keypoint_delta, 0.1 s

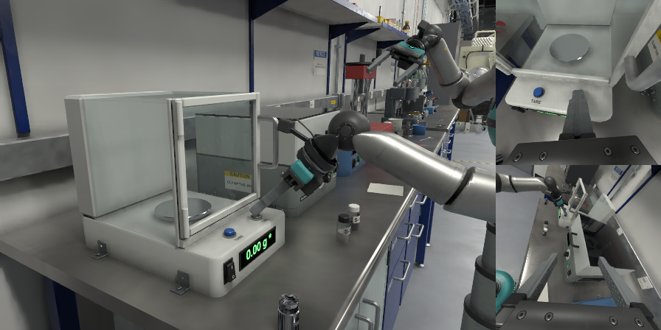R 392 -5 1044, -74 51 -44, -65 -41 63, 80. L 16 247 640, -67 70 24, 33 0 94, 0. Camera 1238, 0 24 97, 100 1 0

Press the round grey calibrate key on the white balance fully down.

R499500500 L492481487501503499501503499
